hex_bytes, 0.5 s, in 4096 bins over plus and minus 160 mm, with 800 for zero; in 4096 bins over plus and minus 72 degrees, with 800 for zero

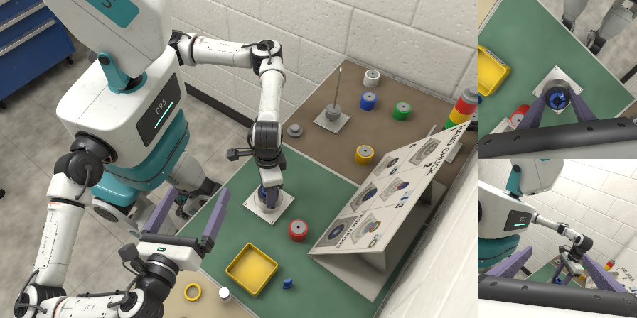R -145 690 408, 31 10 95, 91 -33 -26, 128. L 8 915 535, -1 100 0, -18 0 98, 58. Camera 970, -7 81 58, 100 8 0

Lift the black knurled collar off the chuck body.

8008008008008008000008057FA7F58067FA2249EB
